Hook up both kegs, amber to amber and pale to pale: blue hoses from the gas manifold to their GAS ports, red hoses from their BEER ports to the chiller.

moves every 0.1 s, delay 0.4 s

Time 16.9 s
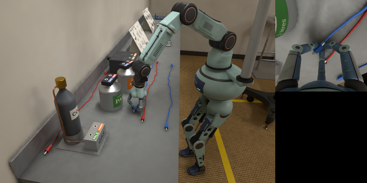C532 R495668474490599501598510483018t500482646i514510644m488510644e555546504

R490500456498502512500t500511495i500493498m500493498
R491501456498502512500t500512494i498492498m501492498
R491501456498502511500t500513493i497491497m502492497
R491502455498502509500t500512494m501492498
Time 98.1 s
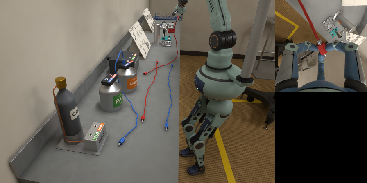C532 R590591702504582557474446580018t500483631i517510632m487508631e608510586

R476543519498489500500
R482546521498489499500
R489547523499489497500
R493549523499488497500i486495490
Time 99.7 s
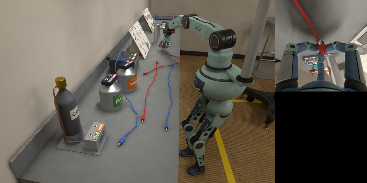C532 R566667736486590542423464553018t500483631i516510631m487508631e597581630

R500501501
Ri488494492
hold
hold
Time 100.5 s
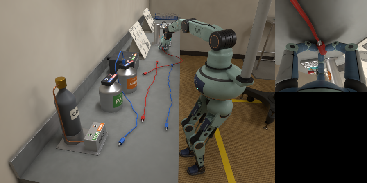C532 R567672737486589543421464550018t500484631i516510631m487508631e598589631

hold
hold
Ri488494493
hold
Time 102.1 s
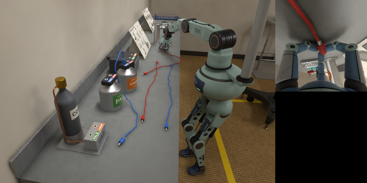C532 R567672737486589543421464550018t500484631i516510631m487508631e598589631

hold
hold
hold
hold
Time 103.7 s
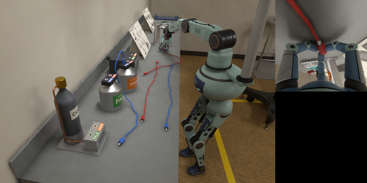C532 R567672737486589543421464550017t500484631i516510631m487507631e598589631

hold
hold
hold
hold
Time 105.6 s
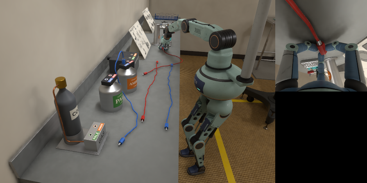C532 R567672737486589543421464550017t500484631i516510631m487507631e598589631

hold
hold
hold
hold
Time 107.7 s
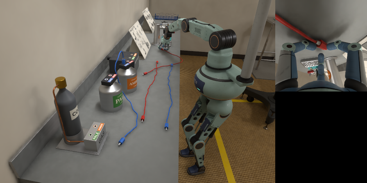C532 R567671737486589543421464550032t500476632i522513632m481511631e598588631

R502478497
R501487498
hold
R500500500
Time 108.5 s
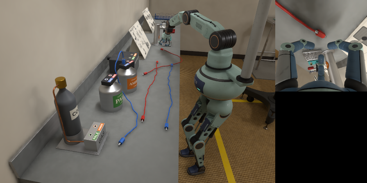C532 R567658735486589543421464550038t500473633i523513633m477513633e598574629

R493485477496506505500t500499499i499499499m501500499
R487489462494509508500t500502498i495497497m505498497
R484493450492512512500t500500499i498499499m502499499
R482496443491515515500t500503498i494497497m506497497
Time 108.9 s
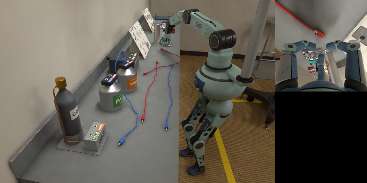C532 R567656733486590542422464551029t500478633i520511633m480511633e598572629

R482498440490517516500t500501501i501501501m499500502
R482499442489518516500t500502500i498499499m502499500
R482500442487518517500t500500502i503502502m497501502
R483500445486517516500m498501501
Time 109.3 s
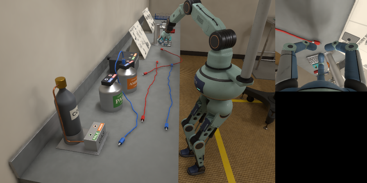C532 R560652712477590536440457568023t500479631i516509631m484510631e595549620

R483500447484517515500
R483500449483516513500
R483499449481516512500
R483499451480516510500
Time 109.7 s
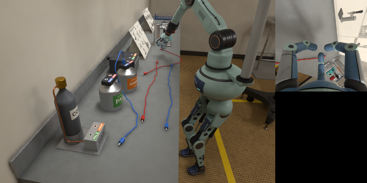C532 R553651690465589530468459585022t500480632i516509631m484509632e594538612

R484500453478515507500
R483500453477514505500
R484500454476513503500
R484500455476512501500
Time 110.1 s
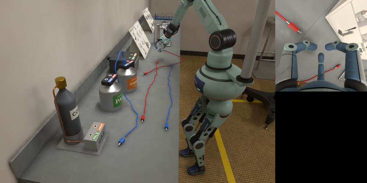C532 R546651667455587518497479598025t500480633i518510632m482510632e593531605

R484500456475512500500
R484500455475512499500
R484500454476511497500
R484500453476511496500
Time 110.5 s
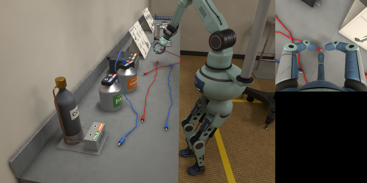C532 R539651646451587499519512597025t500480633i518510632m482510632e590527600

R482503450475511495500
R481506450476510495500
R483511457481509496500
R486516467486507497500
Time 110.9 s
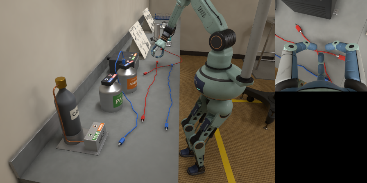C532 R532651625452584476537544582025t500480633i518510632m482510632e585527597

R490517481491504498500
R493514491495502500500
R496510496498501500500
R498507497499501500500
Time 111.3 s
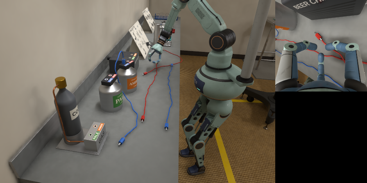C532 R525654605453578458552563558025t500480633i518510632m482510632e578531595

R499504498
R499503499
hold
hold
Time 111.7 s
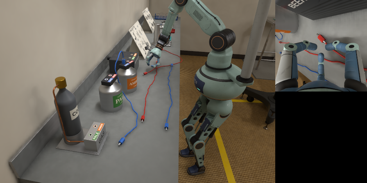C532 R522659601453575454554566552025t500480633i518510632m482510632e574536596

hold
R498507498t500502499i498499499m502499499
R495514495501501500500t500506497i494496496m506497496
R493519493501502500500t500503499i497498499m503499499
R492521491501503500500t500506497i493496496m507496496
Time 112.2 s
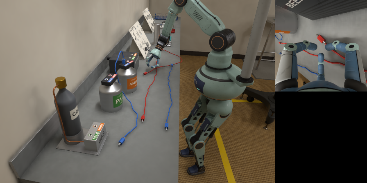C532 R521660600452575454554566551025t500480633i518510632m482510632e573537596

R493520492t500498502i502501503m498501503
R495516494
R497512497m496502503
R497509498i502501501
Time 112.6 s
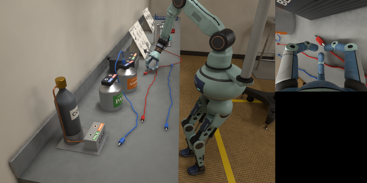C532 R519666599452575455555566551016t500484631i514508630m486508630e570541597

R496506496
R493506494i496499501m504500501
R492506493i496499501
R493506494
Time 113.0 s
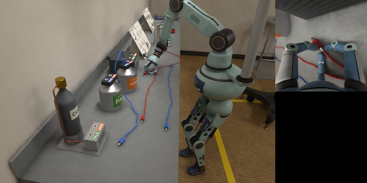C532 R517673596451575457556566551018t500482633i515508632m485508632e566546597

R495507495t500502500i498500499m502501499
R497508496t500504499i496499497m504500497
R498509497
hold
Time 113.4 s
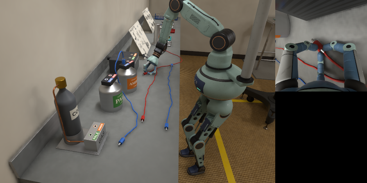C532 R515673595451576457556565551016t500482632i513506633m486506632e565546596

R498505497t500504499
R498500497i495499496m505500497
R498495497t500505498i494498496m506499497
R499491498i493497495m507498496
R500485500t500504498i492496495m507497495
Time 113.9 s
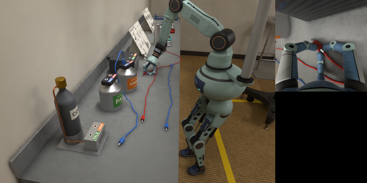C532 R515673594451576457556565551016t500481632i513506632m486505632e565546595

R500480501m508496495
R500477500i491496494m509496494
R500476500t500504498
R499479500i490496493m510495493
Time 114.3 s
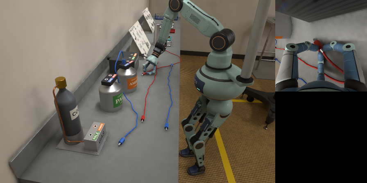C532 R514671593451576457556565551014t500484631i513506632m486507632e565544594

R499483500t500505497i489495492m511495492
R500489500m512495491
R500494500t500506497i488495491m512494491
R500497500i487494491m513494490
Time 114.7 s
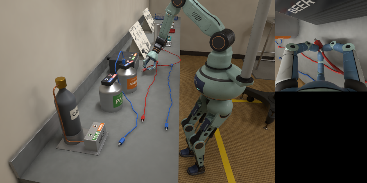C532 R514662594451576457556565551014t500484631i513506632m487506632e569537591

R500498500t500507497i486494490m514494490
Rt500507496m514493489
hold
hold
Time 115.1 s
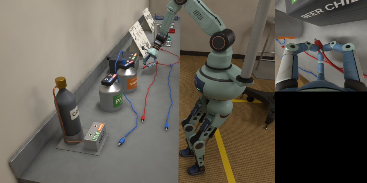C532 R514656594451576457556565551014t500484631i513506632m487506632e571533589

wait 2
R499492500502500499500
R498482500504499499500
R495476501508497500500
R491474502513496500500
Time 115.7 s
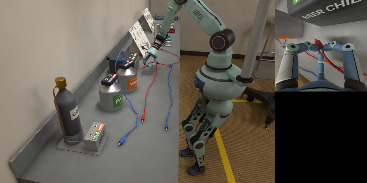C532 R514656594451576457556565551013t500485631i513506632m486507632e571533589

R489472502517496500500
R488472501518495500500
R488473501519495500500
R487475502518495499500
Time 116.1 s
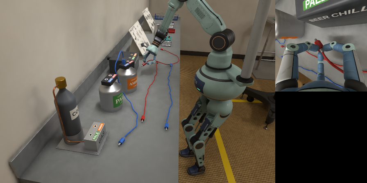C532 R513648594452579463555560558013t500485631i513506632m486507632e574525582

R485476503518494497500i485495489m515494488
R483477503517493495500
R482480502515492492500
R480482502514492489500t500505497
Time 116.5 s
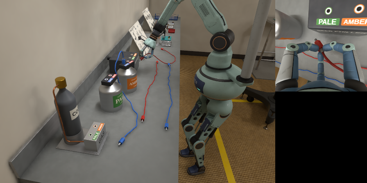C532 R508638595454586479551545574013t500485631i513506632m486507632e578517573

R479485504513493487500
R479486505512493485500
R479488505510493484500
R479489505509494484500
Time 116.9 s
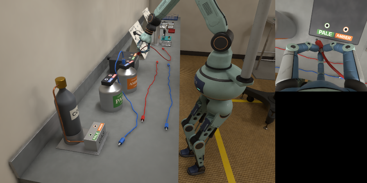C532 R501627597464593499543518588013t500485630i512507632m487507632e579513563

R477492505508494484500
R477497505507493484500
R483507504506494486500
R490515502506495489500
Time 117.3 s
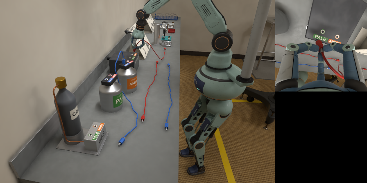C532 R493622599482598511536497593013t500485630i511508632m487507632e572518562

R496516500504496492500
R499514499503498496500
R500510500502499498500
R500508500
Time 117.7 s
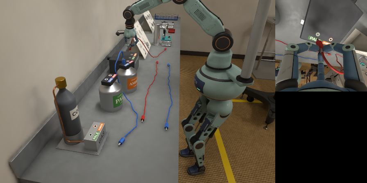C532 R485621602503598520525479595013t500485630i511508632m487507632e559530562

R500505500
R500503500
Rt500505498i487493489m516494487
R501501500
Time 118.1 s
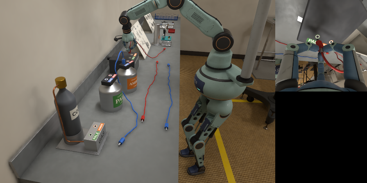C532 R484627602510596525519473594013t500485630i511508632m487507632e554536561

hold
hold
hold
R500502501502500500500
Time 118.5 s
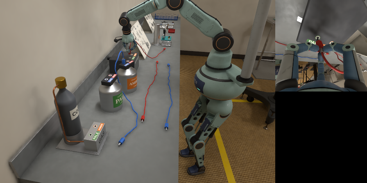C532 R484628602510596526519473594013t500485630i511508632m487507632e553537561

R500504501505500499500
R500505500505500499500
R500504500503500499500
R500503500502500499500
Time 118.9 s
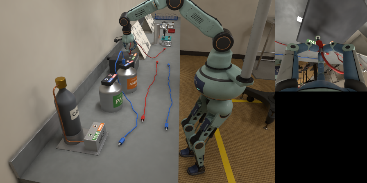C532 R484628602510596525519473594013t500485631i511508632m487507632e553537561

R500502500
hold
hold
hold
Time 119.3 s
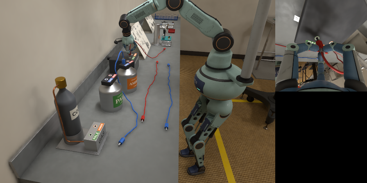C532 R484630603512594531519467593013t500485631i512508632m487507632e553538560

R500502500499500500500
R501503500498500501500
R501504500
R500505500
R500506500
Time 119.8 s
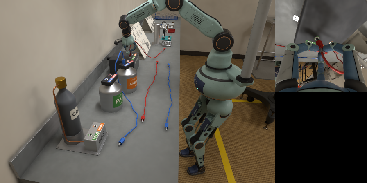C532 R484631603512594532518466592013t500485631i512508632m487507632e552538560

R500506500
R500507500
R500508500
R500508500
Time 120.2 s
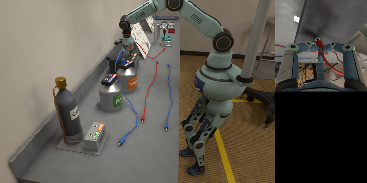C532 R484632603511595530519468593013t500485631i512508632m487507632e552538561

R501508500
R501510500
R500511500t500504499i487492490m516494487
R500512500
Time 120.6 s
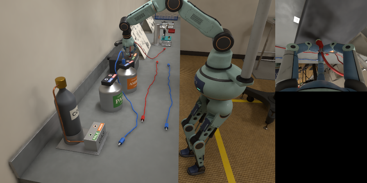C532 R484634602511595530519468593013t500485631i512508632m487507632e552539561

R501513501i487492492m515494489
R501513501t500508495i488492492m512492492
hold
hold
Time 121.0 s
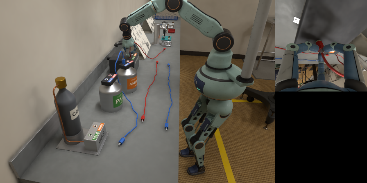C532 R484635602510595530519468593014t500484631i512508630m488508630e551540561

hold
hold
hold
R500503500t500507495i489493493m511493493
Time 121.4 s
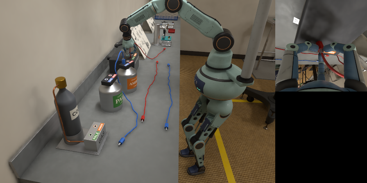C532 R484637602510595530519468593014t500484631i512508630m487508630e551540561

R500498500500500500500t500503498i495496497m505497497
R500496501t500499500i500501500m500501500
R500494500t500497500i502502500m498502500
R500493500i503502500
